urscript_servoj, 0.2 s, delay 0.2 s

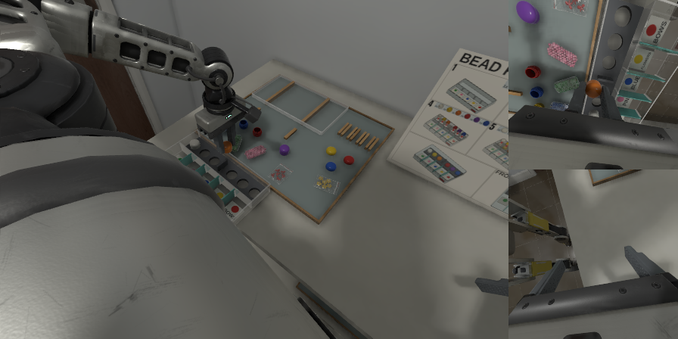R joints 93 55 -116 120 -81 43 -39, 350 -111 943, -4 50 -86, 100 8 0, 110. L joints 85 90 -113 111 -101 63 -60, 310 435 880, 1 -1 -100, -99 -11 -1, 27. Torso joints 476. Base. Head 50 53. Camera 88 57 1341, 39 46 -80, 77 -64 0
servoj([1.6190, 0.9542, -2.0197, 2.0974, -1.4155, 0.7584, -0.6813]) # right
rq_move(0) # right
servoj([1.4812, 1.5777, -1.9792, 1.9415, -1.7615, 1.0993, -1.0501]) # left
rq_move(191) # left
set_torso([0.476])
set_base([0.000, 0.000, 0.0000])
set_head([0.8731, 0.9208])

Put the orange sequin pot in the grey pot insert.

servoj([1.6198, 0.9543, -2.0203, 2.0985, -1.4174, 0.7583, -0.6793]) # right
servoj([1.4121, 1.6443, -2.0209, 1.9121, -1.7828, 0.9893, -1.1308]) # left
rq_move(207) # left
set_base([0.000, 0.000, -0.0001])
